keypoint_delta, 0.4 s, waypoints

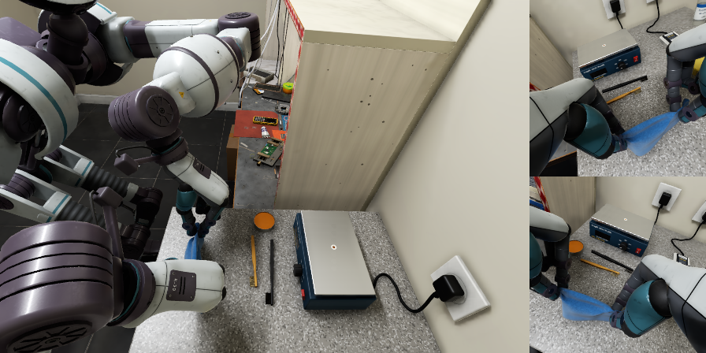R -101 454 170, -23 94 26, 97 22 7, 0, tips 21 48 153, 25 68 154, 9 55 81. L -106 456 293, -19 96 -23, -98 -21 -7, 0, tips 22 -45 154, 26 -64 155, 9 -56 78. Camera 647, 5 70 71, 100 -8 0

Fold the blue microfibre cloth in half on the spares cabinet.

R531524492501500501501500501t501509497i502491497m500500499 L531523493500501500500501500t501484495i502515495m500500500
